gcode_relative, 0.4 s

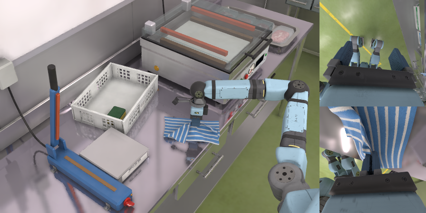R 263 -742 911, 4 14 -99, -28 -95 -15, 3. L 575 -14 1031, 0 0 -100, 0 -100 0, 94. Camera 609 420 2071, -12 -74 -66, -99 15 1

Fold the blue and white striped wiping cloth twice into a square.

T1 G91 G1 X7.7 Y8.6 Z21.2 A5.9 B-2.0 C-0.2 S1.8
T2 G91 G1 X0.0 Y-0.1 Z0.0
